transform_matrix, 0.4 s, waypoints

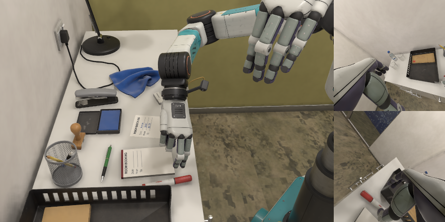R 485 -294 106, 22 -2 -98, 58 81 11, 65, tips 15 6 122, 23 86 123, 6 87 123, -9 32 78, -18 32 70. L 513 -89 482, 0 0 -100, -100 0 0, 93, tips 15 10 122, 21 -103 119, 4 -105 123, -13 -106 119, -28 -102 98. Camera 932 90 724, -57 -53 -63, -68 73 0
right matrix: -0.784 0.582 0.217 0.485 0.591 0.806 -0.024 -0.294 -0.189 0.110 -0.976 0.106; gripper: 0.065; thumb: 0.015 0.006 0.122; index: 0.023 0.086 0.123; middle: 0.006 0.087 0.123; ring: -0.009 0.032 0.078; little: -0.018 0.032 0.070
left matrix: 0.000 -1.000 -0.001 0.513 -1.000 0.000 0.001 -0.089 -0.001 0.001 -1.000 0.482; gripper: 0.093; thumb: 0.015 0.010 0.122; index: 0.021 -0.103 0.119; middle: 0.004 -0.105 0.123; ring: -0.013 -0.106 0.119; little: -0.028 -0.102 0.098

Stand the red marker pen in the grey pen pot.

right matrix: -0.822 0.549 0.155 0.481 0.541 0.836 -0.089 -0.284 -0.178 0.011 -0.984 0.075; gripper: 0.054; thumb: 0.015 0.012 0.122; index: 0.023 0.079 0.123; middle: 0.006 0.079 0.123; ring: -0.009 0.031 0.078
left matrix: 0.000 -1.000 -0.001 0.513 -1.000 0.000 0.000 -0.089 0.000 0.001 -1.000 0.482
